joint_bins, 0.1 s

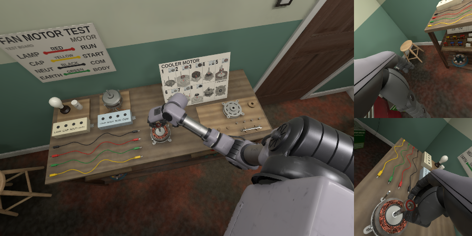R joints -1 12 101 32 -69 -35, 458 -272 157, 0 0 -100, 82 58 0, 24, tips 15 24 124, 22 64 125, 5 63 125, -12 42 56, -28 40 51. L joints -52 49 123 -4 -37 58, 265 415 198, 0 0 -100, -99 -14 0, 96, tips 15 12 123, 26 -105 124, 5 -106 125, -16 -106 122, -40 -102 103. Torso joints 662. Base. Head -57 65. Camera 193 -51 953, 23 -35 -91, -84 -54 0

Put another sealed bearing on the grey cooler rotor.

128 127 126 128 129 127 25 128 128 128 128 128 128 128 128 128 128 128 128 128 128 128 128 129 128 127 128 129 255 128 128 128 128 128 128 128 128 128 128 128 128 128 128 128 128 128 128 128 128 128
